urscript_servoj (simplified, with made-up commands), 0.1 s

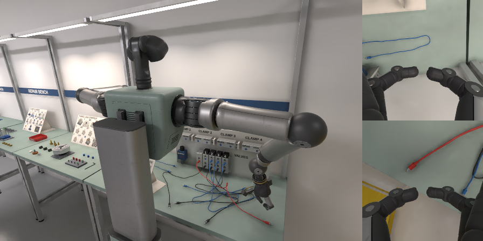R joints 77 101 -124 127 -38 -35 55, 264 -476 102, 19 -14 -97, 69 73 3, 11, tips 0 -16 129, 23 99 133, 0 13 131, -23 103 129. L joints 102 79 -103 99 -83 2 0, 464 499 280, 7 -3 -100, 34 94 0, 11, tips 0 15 129, 23 -101 130, 0 -14 131, -23 -101 130. Torso joints 924. Base. Camera -587 -534 793, 83 47 -31, 48 -87 -5
right: servoj([1.3391, 1.7641, -2.1639, 2.2233, -0.6653, -0.6035, 0.9581])
right: rq_move(232)
right: set_thumb([0.000, -0.016, 0.129])
right: set_index([0.023, 0.099, 0.133])
right: set_middle([0.000, 0.013, 0.131])
right: set_ring([-0.023, 0.103, 0.129])
left: servoj([1.7729, 1.3801, -1.8031, 1.7329, -1.4570, 0.0332, 0.0045])
left: rq_move(233)
left: set_thumb([0.000, 0.015, 0.129])
left: set_index([0.023, -0.101, 0.130])
left: set_middle([0.000, -0.014, 0.131])
left: set_ring([-0.023, -0.101, 0.130])
set_torso([0.924])
set_base([0.000, 0.000, 0.0000])

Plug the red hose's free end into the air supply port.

right: servoj([1.3400, 1.7439, -2.1530, 2.2282, -0.7122, -0.6342, 1.1602])
right: rq_move(233)
right: set_thumb([0.000, -0.016, 0.130])
right: set_index([0.023, 0.103, 0.129])
right: set_middle([0.000, 0.014, 0.131])
right: set_ring([-0.023, 0.102, 0.129])
left: rq_move(232)
left: set_thumb([0.000, 0.016, 0.129])
left: set_index([0.023, -0.103, 0.129])
left: set_ring([-0.023, -0.103, 0.129])
set_base([0.000, 0.000, -0.0001])
